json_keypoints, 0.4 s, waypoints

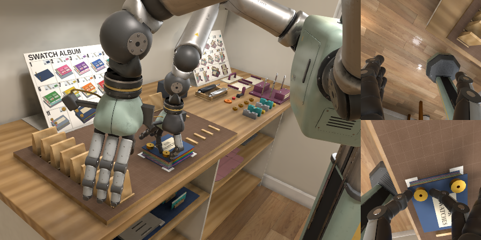R 461 -11 69, 0 0 -100, 80 -60 0, 30, tips 0 -24 144, 23 102 129, 0 23 147, -23 103 129. L 494 404 269, 0 0 -100, 0 -100 0, 126, tips 0 76 145, 23 -74 147, 0 -74 147, -23 -74 147. Base. Camera 355 875 610, 8 -90 -43, -98 -16 14
{"right": {"points": [460.4, -10.6, 189.0, 441.1, 4.4, 68.9, 480.8, -25.6, 69.1], "thumb": [0.0, -24.4, 144.4], "index": [23.0, 102.4, 129.2], "middle": [0.0, 23.1, 147.0], "ring": [-23.0, 102.6, 129.2]}, "left": {"points": [494.8, 403.9, 388.6, 494.5, 330.6, 268.7, 494.5, 476.7, 268.5], "thumb": [0.0, 75.7, 144.9], "index": [23.0, -74.1, 146.5], "middle": [0.0, -74.1, 146.5], "ring": [-23.0, -74.1, 146.5]}, "base": [0.0, 0.0, 0.000]}

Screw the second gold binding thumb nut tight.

{"right": {"points": [459.9, -10.1, 188.8, 440.9, -8.6, 68.7, 479.6, -11.6, 68.8], "thumb": [0.0, -20.4, 145.4], "index": [23.0, 101.9, 129.8], "middle": [0.0, 16.7, 146.0], "ring": [-23.0, 102.4, 129.4]}, "left": {"points": [494.6, 404.2, 388.6, 494.2, 330.9, 268.7, 494.2, 477.0, 268.5]}, "base": [0.1, 0.0, 0.000]}
